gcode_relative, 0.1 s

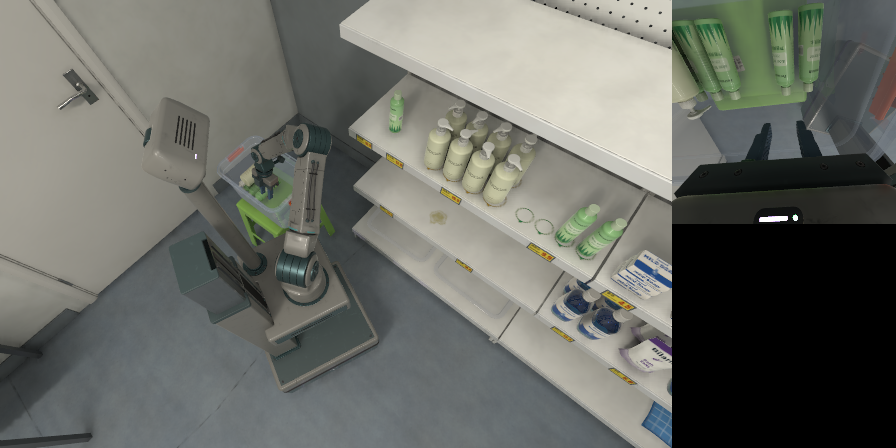R 68 471 644, -24 -11 -97, 41 -91 0, 35. Base. Camera 83 -446 1890, 13 45 -88, 90 -43 -9

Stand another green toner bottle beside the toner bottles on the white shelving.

G91 G1 X-0.4 Y-1.2 Z-21.9 A-0.1 B0.3 C0.0 S35.0
